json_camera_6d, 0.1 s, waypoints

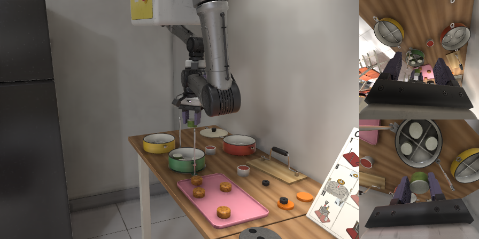R 49 5 1349, 1 96 27, -89 -12 45, 39. L 76 -172 1549, -2 99 14, 98 5 -22, 70. Base. Camera 562, -1 -96 -27
{"right": {"position": [0.049, 0.005, 1.349], "rotation": [-0.461, 0.247, -0.853, -0.888, -0.118, 0.445], "gripper": 0.039}, "left": {"position": [0.076, -0.172, 1.549], "rotation": [0.220, -0.135, 0.966, 0.975, 0.047, -0.215], "gripper": 0.070}, "base": [0.000, 0.000, 0.000]}

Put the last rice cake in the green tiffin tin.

{"right": {"position": [0.047, 0.073, 1.379], "rotation": [-0.495, 0.242, -0.835, -0.869, -0.129, 0.477], "gripper": 0.036}, "left": {"position": [0.076, -0.171, 1.549], "rotation": [0.211, -0.133, 0.969, 0.977, 0.045, -0.206], "gripper": 0.070}, "base": [0.001, 0.000, 0.000]}
